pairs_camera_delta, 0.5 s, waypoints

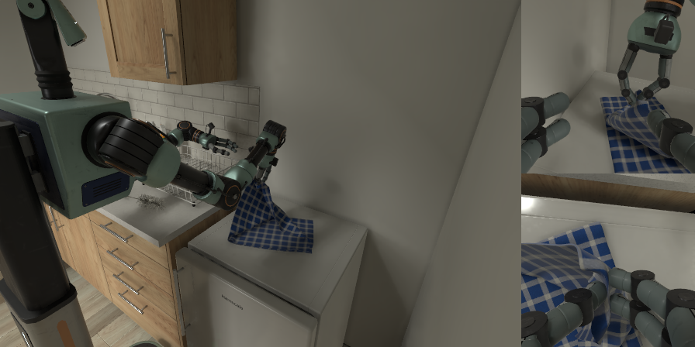R -2 30 1145, -22 78 59, 45 -45 77, 0, tips 0 -9 146, 12 7 147, -12 7 147. L -132 -101 1210, 90 40 -19, -34 35 -87, 61, tips 0 40 146, 12 -38 147, -12 -38 147. Camera 683, 2 -91 -41

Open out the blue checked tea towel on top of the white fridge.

R: position x=+1 y=+1 z=+0 rotation rx=-0.1 ry=+0.0 rz=+0.0 thumb thumb_x=+0 thumb_y=+24 thumb_z=-14 index index_x=+0 index_y=-19 index_z=-9 middle middle_x=+0 middle_y=-19 middle_z=-10 | L: position x=+76 y=+134 z=-45 rotation rx=+3.4 ry=+11.1 rz=+18.3 grip=+8 thumb thumb_x=+0 thumb_y=+3 thumb_z=+0 index index_x=+0 index_y=-4 index_z=+0 middle middle_x=+0 middle_y=-4 middle_z=+0
